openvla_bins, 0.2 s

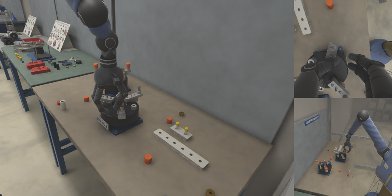R -149 34 748, -5 87 48, -89 19 -42, 25, tips 0 -23 175, 15 25 178, -15 25 178. Base. Camera 540, 5 -88 -48

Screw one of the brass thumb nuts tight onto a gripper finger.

127 121 141 128 128 128 48 128 125 129 128 128 128 128 128 128 128 128 128
